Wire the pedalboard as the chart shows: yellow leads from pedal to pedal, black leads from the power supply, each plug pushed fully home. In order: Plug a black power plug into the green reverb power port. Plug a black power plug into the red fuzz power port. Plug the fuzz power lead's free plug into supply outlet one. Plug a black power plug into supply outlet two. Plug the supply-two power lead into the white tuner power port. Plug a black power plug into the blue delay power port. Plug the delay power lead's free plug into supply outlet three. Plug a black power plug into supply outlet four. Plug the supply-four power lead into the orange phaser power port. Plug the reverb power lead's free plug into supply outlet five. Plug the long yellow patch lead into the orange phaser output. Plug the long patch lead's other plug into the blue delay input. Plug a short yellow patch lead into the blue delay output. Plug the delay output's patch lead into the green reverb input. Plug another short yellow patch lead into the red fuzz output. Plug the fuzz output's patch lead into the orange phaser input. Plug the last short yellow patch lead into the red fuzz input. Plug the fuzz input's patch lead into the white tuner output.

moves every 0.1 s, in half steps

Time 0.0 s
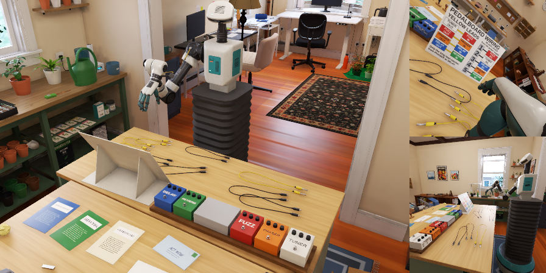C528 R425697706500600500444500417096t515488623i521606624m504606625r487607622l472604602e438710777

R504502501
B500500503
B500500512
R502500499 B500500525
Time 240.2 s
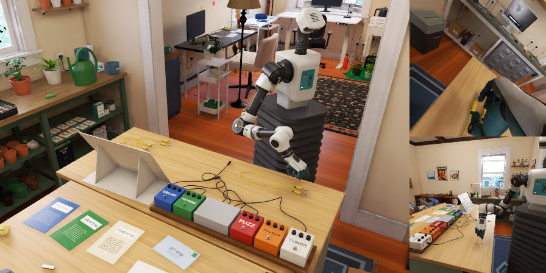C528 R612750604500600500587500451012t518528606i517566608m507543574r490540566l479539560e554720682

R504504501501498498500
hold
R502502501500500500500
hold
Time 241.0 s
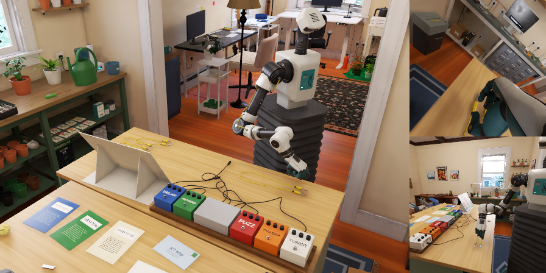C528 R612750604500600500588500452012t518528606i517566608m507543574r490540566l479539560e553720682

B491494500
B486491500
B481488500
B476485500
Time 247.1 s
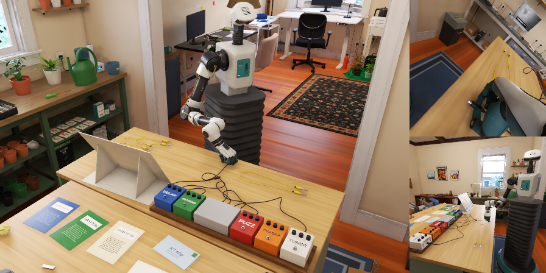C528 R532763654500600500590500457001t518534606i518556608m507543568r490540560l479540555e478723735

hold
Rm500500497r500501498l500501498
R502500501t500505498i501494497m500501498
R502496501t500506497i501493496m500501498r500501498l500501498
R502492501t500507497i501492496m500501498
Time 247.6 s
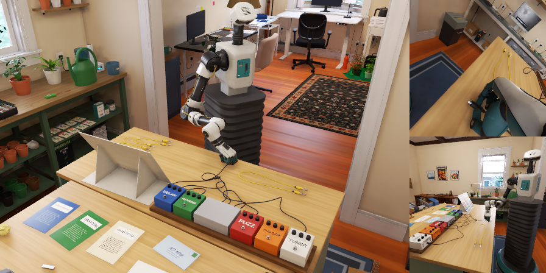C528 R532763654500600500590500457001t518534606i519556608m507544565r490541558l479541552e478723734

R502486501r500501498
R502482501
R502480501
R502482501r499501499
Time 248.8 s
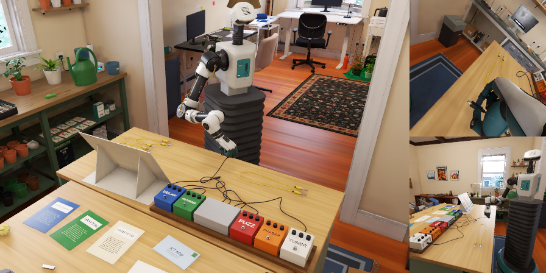C528 R532752654500600500590500457001t517534606i519556608m507545563r490542556l478541551e473720731

hold
hold
R501500498500504500500
R497498495500510500500
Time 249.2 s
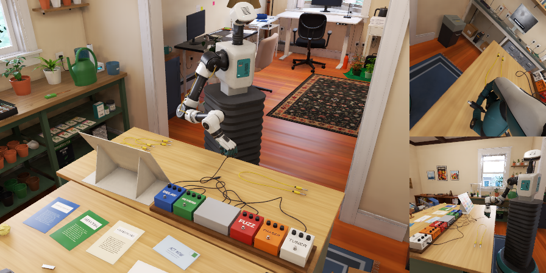C528 R532751654500600500590500457001t517534606i519556608m507545563r490542556l478541551e473720731

R491494489500518500500
R484490483498526499500
R479486479498534499500
R478484477500538500500
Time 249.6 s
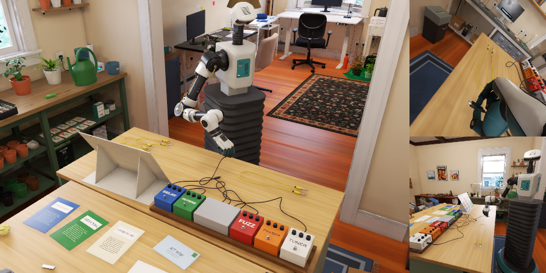C528 R529749651500600500582500443001t517534606i519556608m507545563r490542556l478541551e470718731

R476484476500540500500
R475484474500540500500
R475484474500542500500
R475482474500542500500
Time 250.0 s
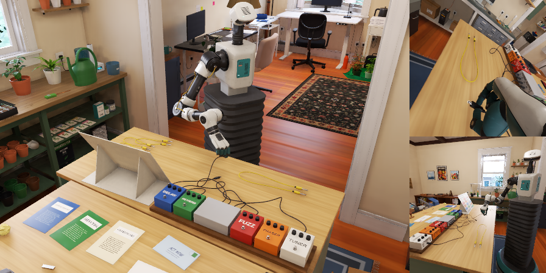C528 R523745646501600500560500420001t517534606i519556608m507545563r490542556l478541551e468717730

R476482474500540500500
R476484476500540500500
R474484475499540502500
R474486475499542502500
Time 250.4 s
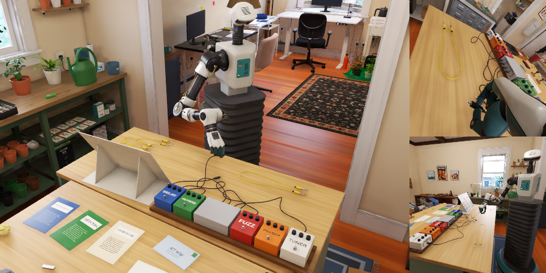C528 R518741641501600500540500408001t517534606i519556608m507545563r490542556l478541551e468717729

R474486475500542500500
R473488477501540498500
R469490478501540498500
R467490479500540500500
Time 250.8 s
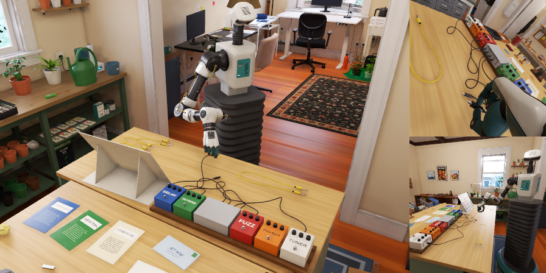C528 R512739637502600500513500401001t517534606i519556608m507545563r490542556l478541551e470717727

R465492483500540500500
R464494487501540498500
R462496487499540498500
R462496487499540498500
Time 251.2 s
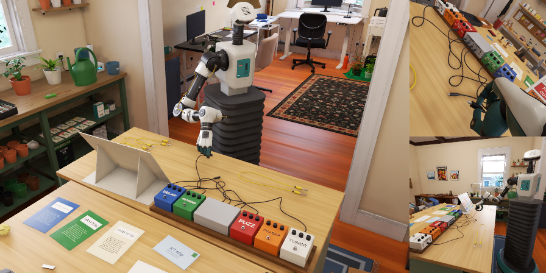C528 R505737633504600499485500401001t517534606i519556608m507545563r490542556l478541551e469716724

R462496487499542498500
R464496487501542496500
R462496487501540496500
R462496487501540498500
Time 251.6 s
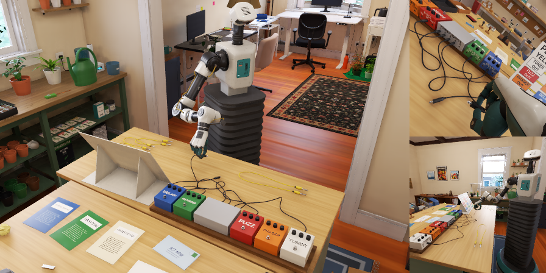C528 R496736630507600498456501410001t517534606i519556608m507545563r490542556l478541551e467715722

R462496487499540498500
R464496487499540498500
R462496487501540498500
R462496487501540496500
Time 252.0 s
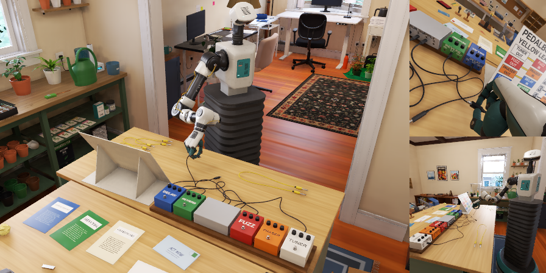C528 R488735627508600496433502426001t517534606i519556608m507545563r490542556l478541551e467713718

R463494485501540496500
R462496487501540498500
R465496485501540498500
R466496488499540498500
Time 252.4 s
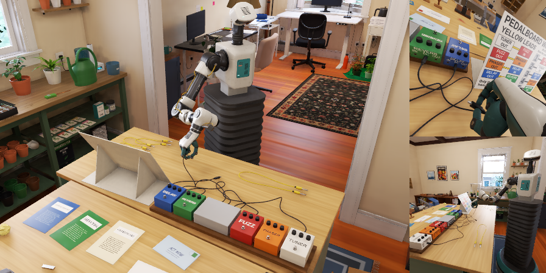C528 R482734625509599494417504444001t517534606i519556608m507545563r490542556l478541551e467711713

R468496488499536498500
R472496489501532498500
R479498494501524498500
R489498497500516500500
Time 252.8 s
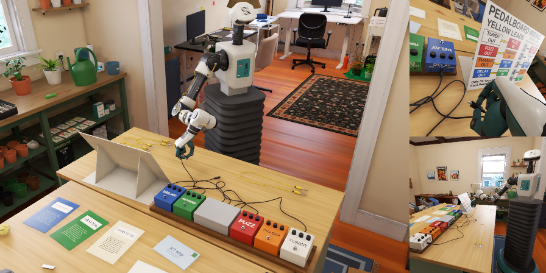C528 R475733622509599492407506465001t517534606i519556608m507545563r490542556l478541551e468710708

R494500498
R500500500
hold
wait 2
B501501500
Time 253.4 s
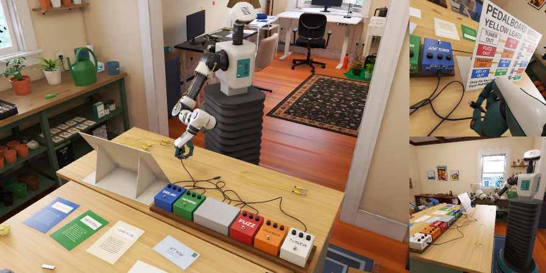C528 R475733622509599492406506467001t517534606i519556608m507545563r490542556l478541551e469710708

B504503500
B509505500
R506502500500500500500 B514508500
B518512500
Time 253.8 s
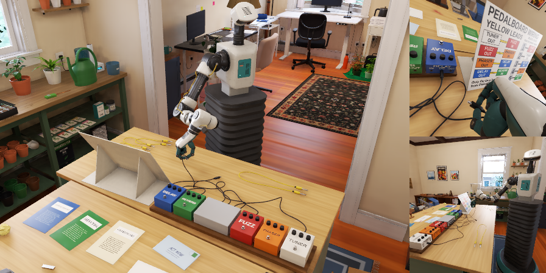C528 R477733621509599491406506466001t517534606i519556608m507545563r490542556l478541551e472710706

B523516500
R505500497 B527518500
B532520500
B536523500
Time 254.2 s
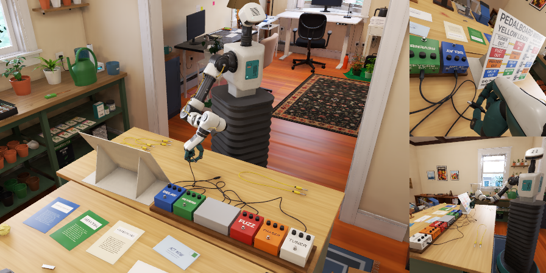C528 R489732614509599491406506466001t517534606i519556608m507545563r490542556l478541551e483710699

B539526500
B542528500
B545530500
B549532500
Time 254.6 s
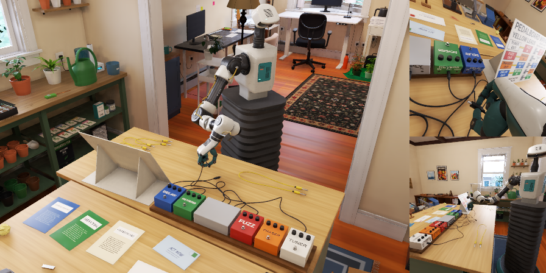C528 R506733603509599491406506467001t517534606i519556608m507545563r490542556l478541551e500710689

B551533500
B553534500
B554535500
B556537500
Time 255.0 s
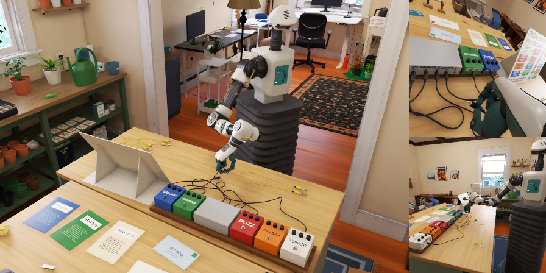C528 R525733591509599491406506467001t517534606i519556608m507545563r490542556l478541551e521710675

B556537500
B556537500
B557537500
B556537500
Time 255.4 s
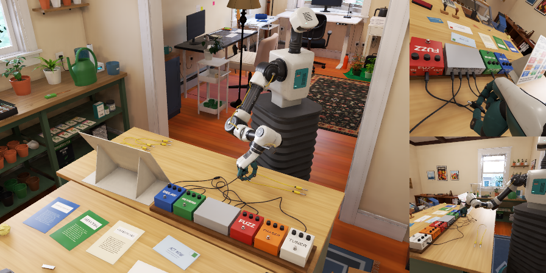C528 R551733575509599491406506467001t517534606i519556608m507545563r490542556l478541551e545710661

B555535501
Rt502507497m500500499r500501500 B553535501
B552533500
B550533500
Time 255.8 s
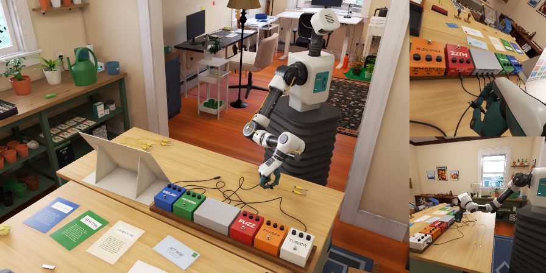C528 R574733561509599492406506466001t518534606i519555608m507545563r490543556l478541551e567709647

B547531500
B544529500
B541526500
B538524500
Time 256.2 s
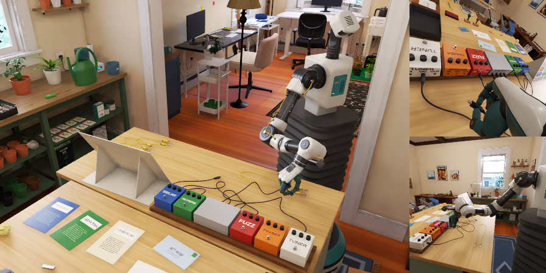C528 R591733551509599492406506466001t518534606i519555608m507545562r490543556l478541551e586709635

B534523500
B530520500
B525517500
R501500504 B521513500
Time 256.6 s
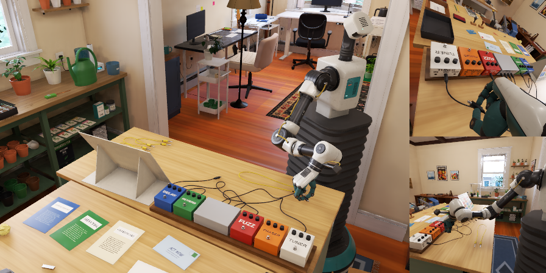C528 R606733541509599492406506466001t518534606i519555608m507545562r490543556l478541551e599709627

B516510500
B512507500
B507505500
hold
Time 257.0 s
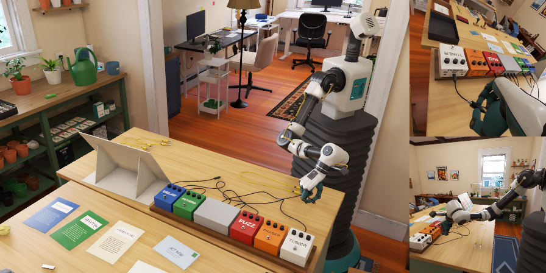C528 R610733538509599492406506466001t518534606i519555608m507545562r490543556l478541551e604709624

hold
hold
hold
hold
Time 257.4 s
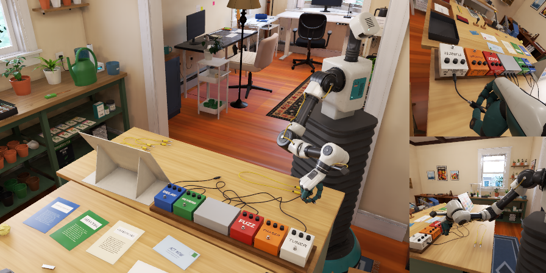C528 R610733539509599491406506466001t518534606i519555608m507545562r490543556l478541551e604709624

R500502500500502500500
R494504500501506498500t501510496i502491495
R485508502503514497500i502490494
R477512501503520497500t501511495
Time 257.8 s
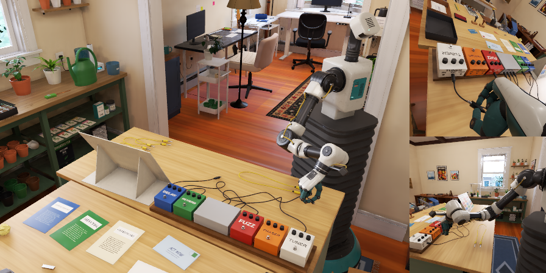C528 R609733538510599492405507470000t518535606i519555608m507545562r490543556l478541551e603709624

R471516500504526495500
R465518498504530493500
R463518499506530493500
R460518501506530493500
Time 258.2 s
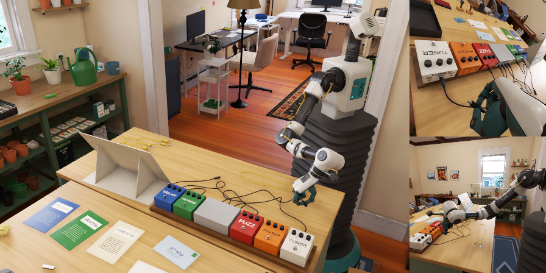C528 R603736538512599492402511487000t518535606i519556608m507545562r490543556l478541551e602706621

R462518501506530495500
R462518501504532493500
R466520500504530493500
R465520498503530490500
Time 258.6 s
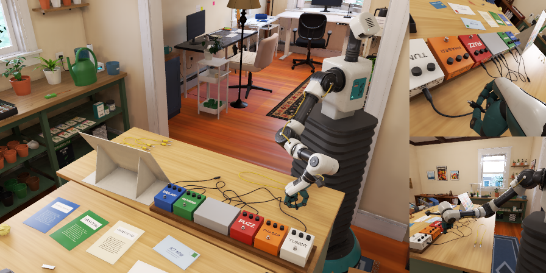C528 R595740538516599493402517510000t518535606i519556608m507545562r490543556l478541551e600703618

R466524496502528488500
R466528496500528485500
R468530496498528485500
R470530495499526483500
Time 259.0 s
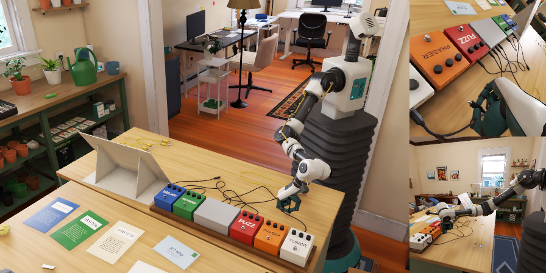C528 R589745537523597491407524527000t518535606i519556608m507545562r490543556l478541551e598700616

R469532491497526482500
R470530483495526482500
R472528475494524484500
R477524472493518488500
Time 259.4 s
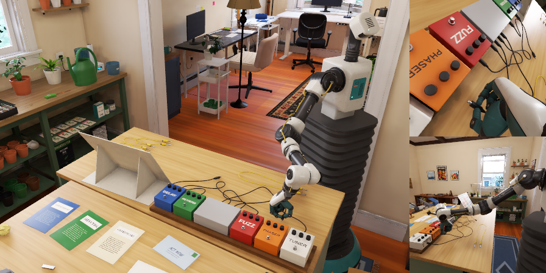C528 R583750534532593484417536542000t518535606i519556608m507545562r490543556l478541551e599697612

R486520477495512490500
R492512485497508495500
hold
R500502500
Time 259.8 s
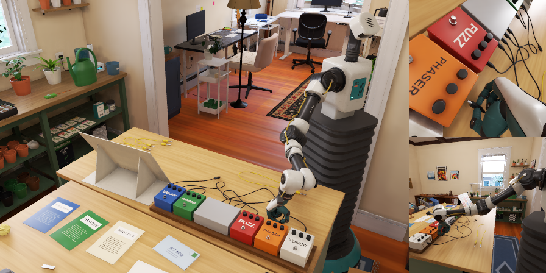C528 R580754529536591479423542548000t518535606i519556608m507545562r490543556l478541551e603695607

hold
hold
hold
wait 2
R501498502498502499500
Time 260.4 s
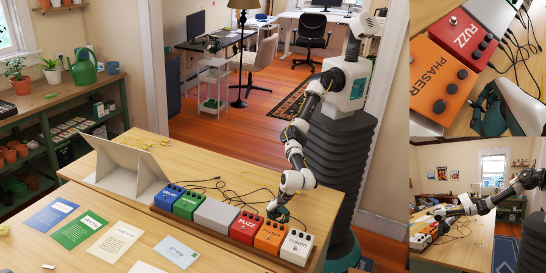C528 R580754529536591479423542548000t518535606i519556608m507545562r490543556l478541551e603695607

hold
R499498504
hold
hold
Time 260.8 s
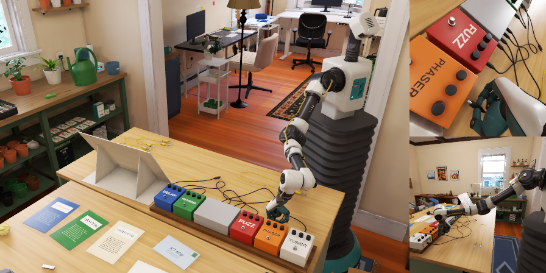C528 R580754529536591478423542548000t518535606i519556608m507545562r490543556l478541551e603695607

hold
R500500500
R499500498
R499500496
R499500496
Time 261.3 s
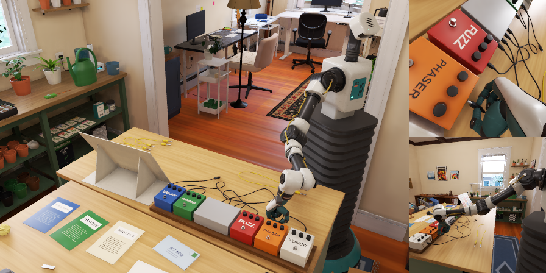C528 R579754529536591478423542548000t518535606i519556608m507545562r490543556l478541551e603695606

R499500496
R497500495
hold
R499498498
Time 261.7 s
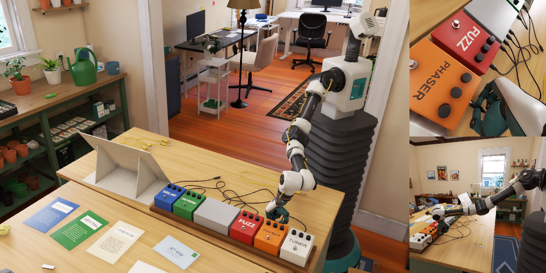C528 R579754527536590478423543548000t518535606i519556608m507545562r490543556l478541551e605694604

R499500498
R497500497t500510496i502489493
R499500496
R499500496
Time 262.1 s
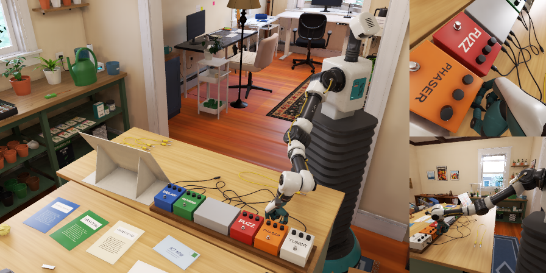C528 R578754526536591478423542548000t516535606i523555608m507545562r490543556l478541551e607693602

R501498496500500500500
Rt504509495
hold
hold
